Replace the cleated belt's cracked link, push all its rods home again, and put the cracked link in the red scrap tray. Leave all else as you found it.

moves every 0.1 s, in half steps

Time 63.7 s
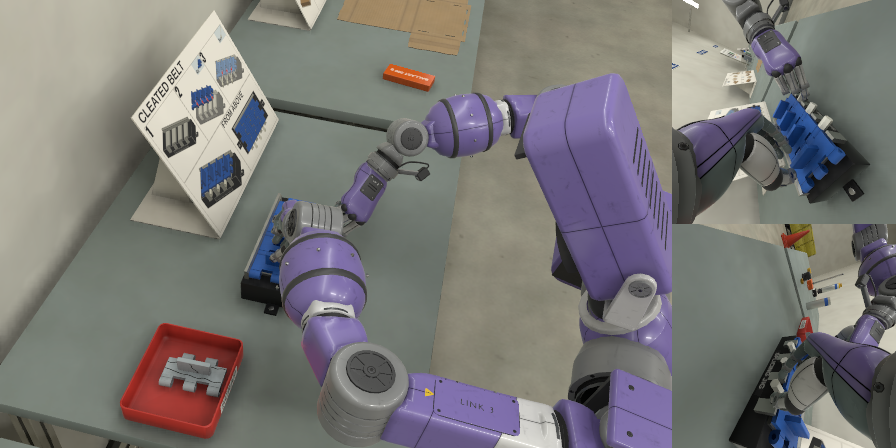C544 R515731492440579514478500402017t517524624i518568626m506544566r490541559e618681520 L490720463451587511477500403023t516472624i524435625m506434626r490460566e519674362

R526444500497500490500t498498500i497503500m500500506r500499506 L514480478
R546436516m500500506r500500505 L517474472
R565442531 L519472469
R566450536m500500502 L519472472
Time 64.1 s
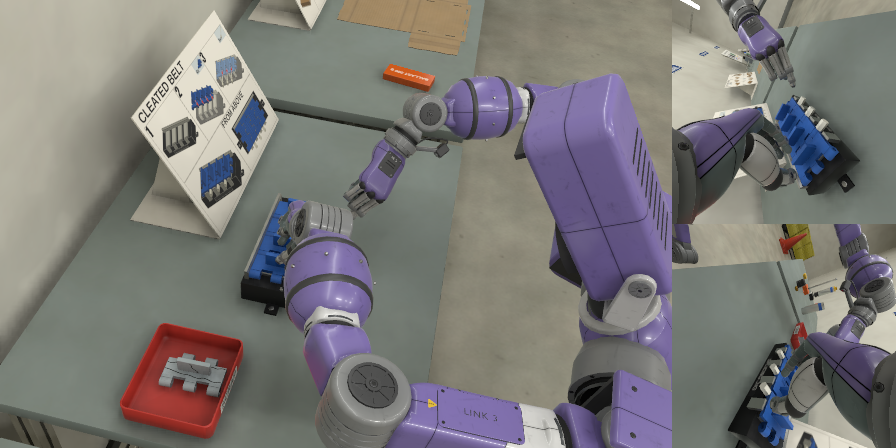C544 R525719495443581513478500402021t515522624i516572626m506544573r490540565e627678520 L493715457451586511477500403023t516472624i524435625m506434626r490460566e519671356

R555462530m500500501 L516476477
R537474521500500497500 L511484483
R520484513 L506490489
R509492507
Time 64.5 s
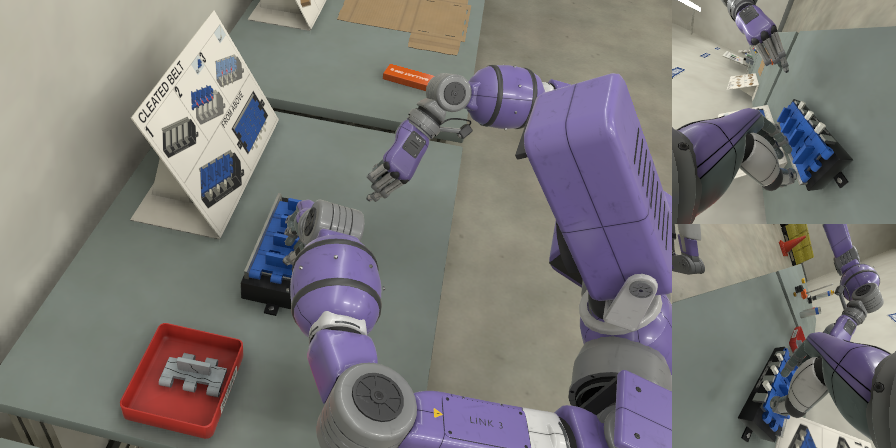C544 R533713500444582513478500402021t515522624i516572626m506544574r490540566e635679520 L496711453451587511477500403023t516472624i524435625m506434626r490460566e519669352

hold
hold
hold
R496510499
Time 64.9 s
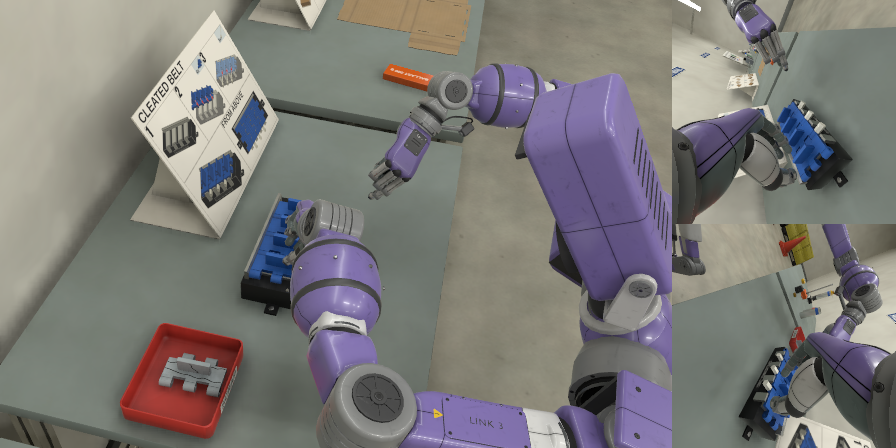C544 R534712500444582513478500402021t515522624i516572626m506544574r490540566e635679520 L496711453451587511477500403023t516472624i524435625m506434626r490460566e519669352

R490522497
R481540492
R470556489
R464568487e466510504 L500500500
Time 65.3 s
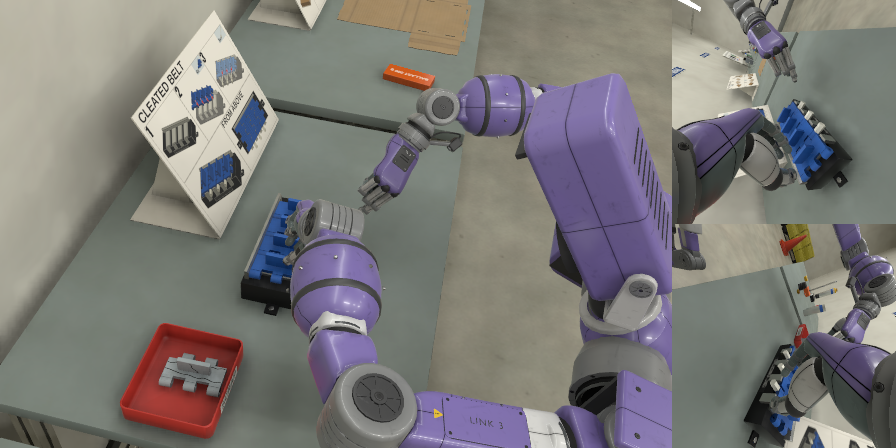C544 R528722498444582513478500402021t515522624i515572626m506544574r490540566e632679520 L496711453451587511477499403023t516472624i524435625m506434626r490460566e519669352

R464570487e463514502 Le501494498
R469554491e467510500
R472534496
R477520500
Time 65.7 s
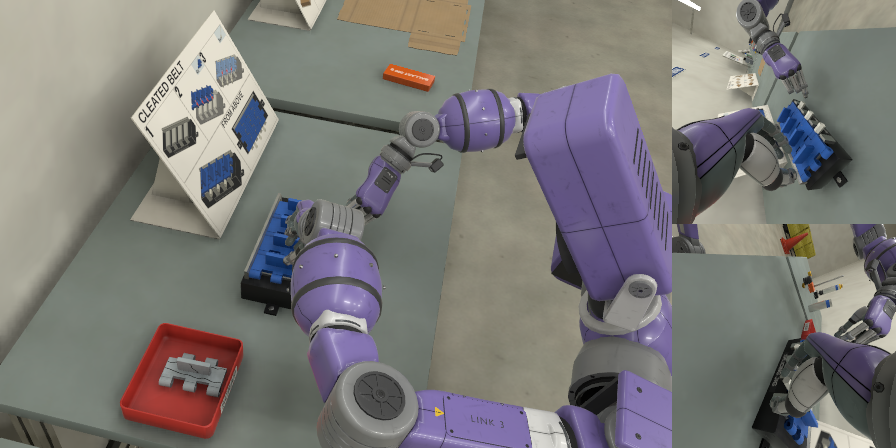C544 R522733497445582512478500402021t515522624i515572626m506544574r490540566e624681520 L496711453451587511477499403023t516472624i524435625m506434626r490460566e520668352

R480508502
R485502503
R489500504
hold
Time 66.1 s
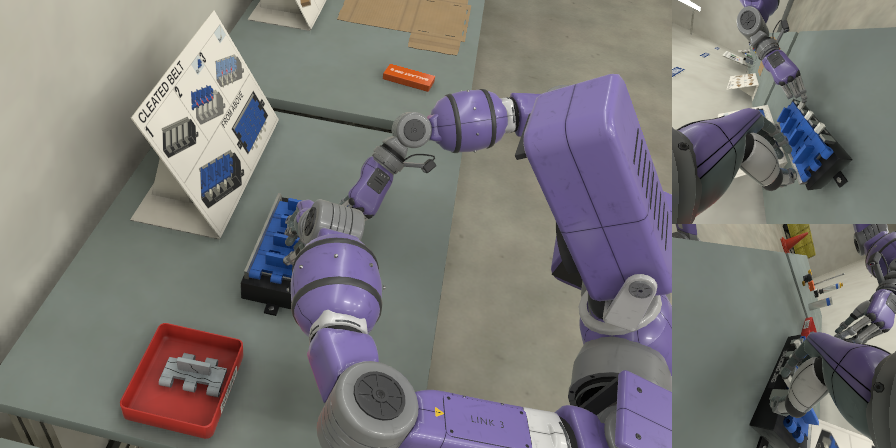C544 R519734497445582512478500402020t515522624i516571625m506544574r490540566e620681520 L496711453451587511477499403023t516472624i524435625m506434626r490460566e520668352

Ri499500500
hold
hold
R506498499
R515494497i499500500
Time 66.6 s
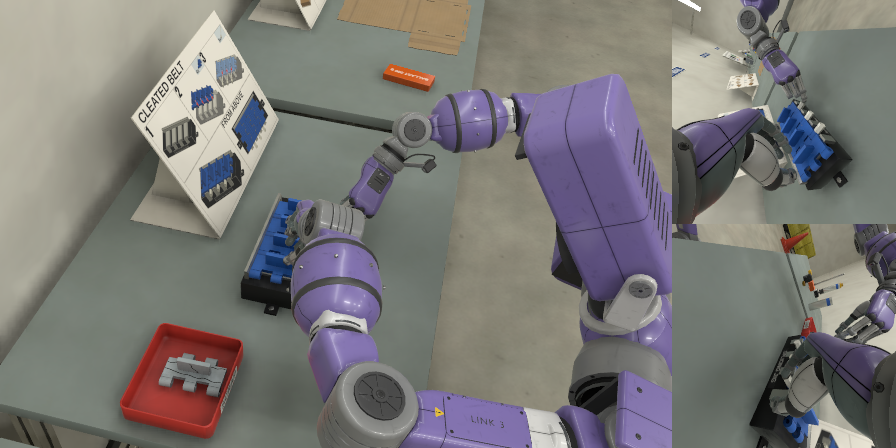C544 R520733497444582512478500402020t515522624i515571625m506544574r490540566e621681520 L496711453451587511477499403023t516472624i524435625m506434626r490460566e520668352

R530482498
R540468501
R543446506
R540430511
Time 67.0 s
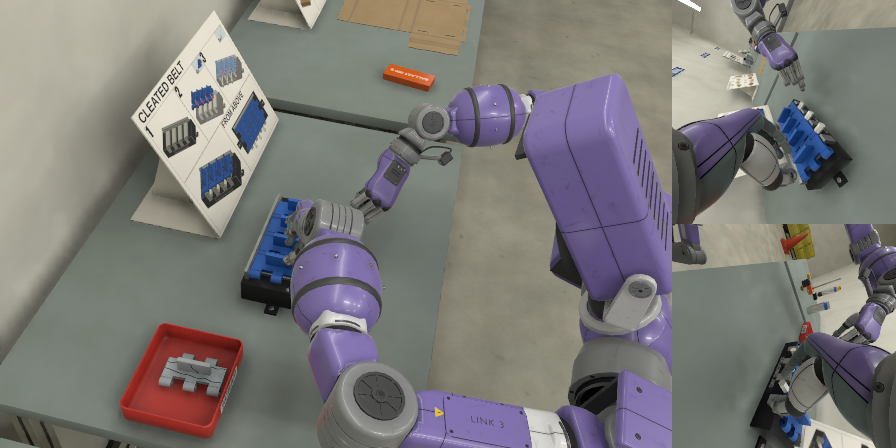C544 R527726497444582513478500402020t515522624i515571625m506544574r490540566e630680520 L496711453451587511477500403023t516472624i524435625m506434626r490460566e520668352

R534432512
R527444511
R519462508
R512476504
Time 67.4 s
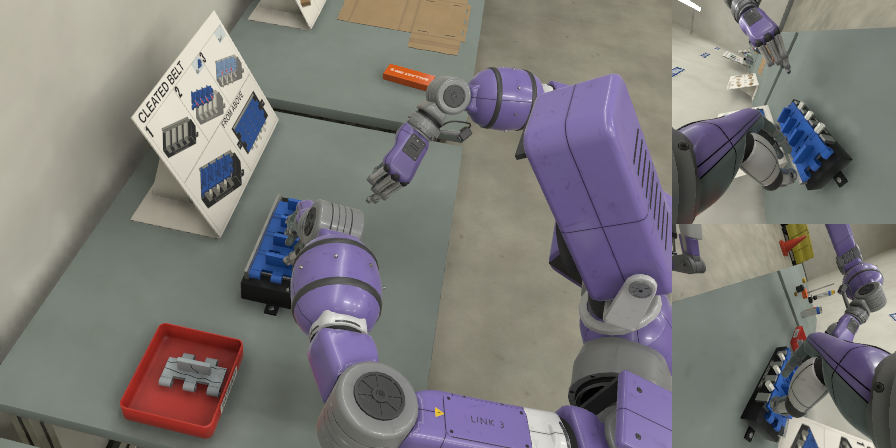C544 R534714500444582513478500402020t515522624i515571625m506544574r490540566e635679520 L496711453451587511477500403023t516472624i524435625m506434626r490460566e520668352

R506490502
hold
hold
hold
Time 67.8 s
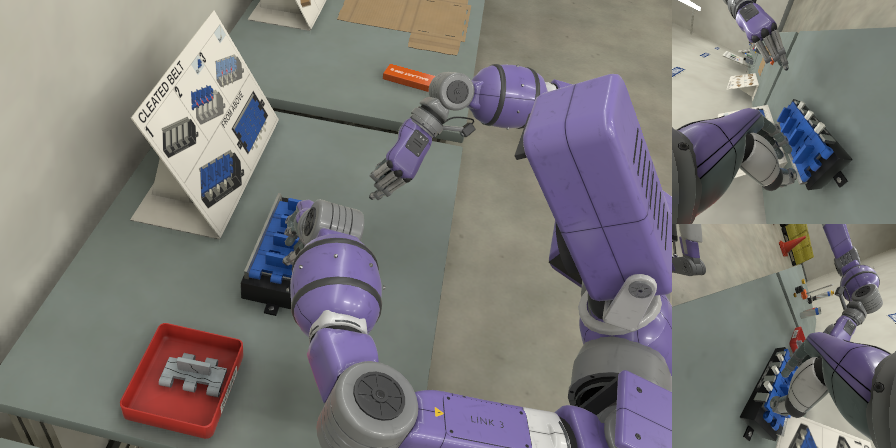C544 R534713500444582513478500402020t515522624i515571625m506544574r490540566e636679520 L496711453451587511477499403023t516472624i524435625m506434626r490460566e520668352

hold
hold
hold
hold
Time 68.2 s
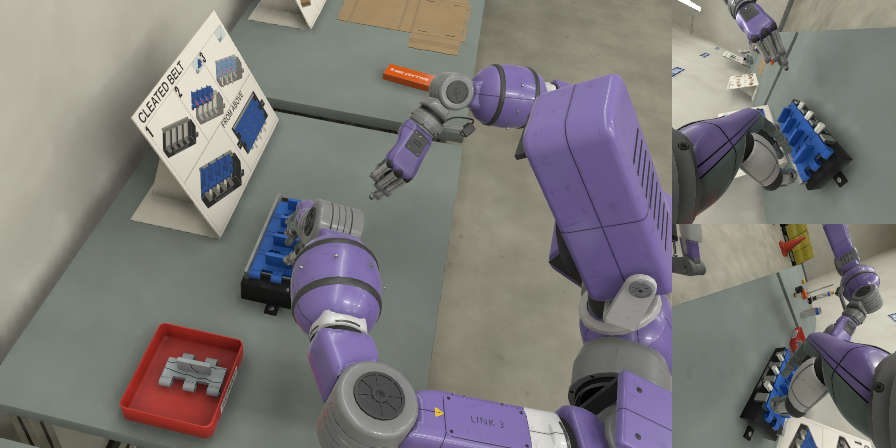C544 R534713500444582513478500402020t515522624i515571625m506544574r490540566e636679520 L496711453451587511477499403023t516472624i524435625m506434626r490460566e520668352

hold
hold
hold
hold
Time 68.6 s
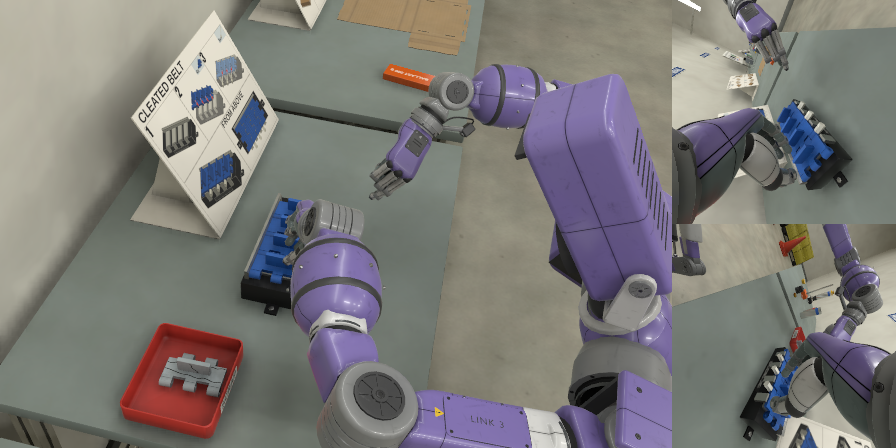C544 R534713500444582513478500402020t515522624i515571625m506544574r490540566e636679520 L496711453451587511477499403023t516472624i524435625m506434626r490460566e520668352

done
